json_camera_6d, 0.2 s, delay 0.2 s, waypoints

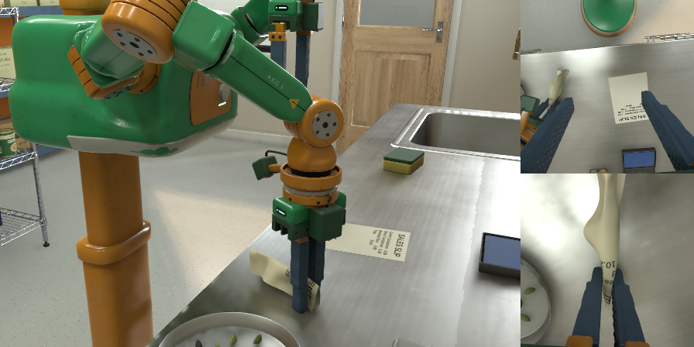R 57 156 660, 0 94 33, 83 -18 53, 10. L 43 -106 765, -1 94 33, 40 -30 87, 80. Camera 374, 1 -95 -33
{"right": {"position": [0.057, 0.156, 0.660], "rotation": [-0.558, -0.277, 0.782, 0.830, -0.182, 0.528], "gripper": 0.010}, "left": {"position": [0.043, -0.106, 0.765], "rotation": [-0.915, -0.141, 0.378, 0.403, -0.297, 0.866], "gripper": 0.080}}

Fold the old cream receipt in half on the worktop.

{"right": {"position": [0.059, 0.156, 0.661], "rotation": [-0.567, -0.281, 0.775, 0.824, -0.190, 0.534], "gripper": 0.003}, "left": {"position": [0.044, -0.106, 0.766], "rotation": [-0.915, -0.140, 0.378, 0.403, -0.296, 0.866], "gripper": 0.080}}
